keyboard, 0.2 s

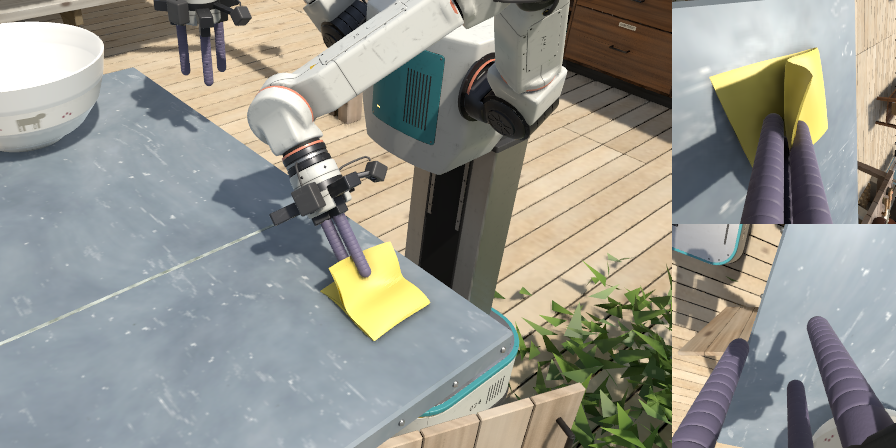R -221 480 1134, 0 100 0, 30 0 -95, 58. L 49 585 709, 45 72 -53, 47 -69 -55, 8. Camera 613, 2 58 81, 100 -3 0

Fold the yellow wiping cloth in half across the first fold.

L> a1 r1 w2 q1 l1 z27
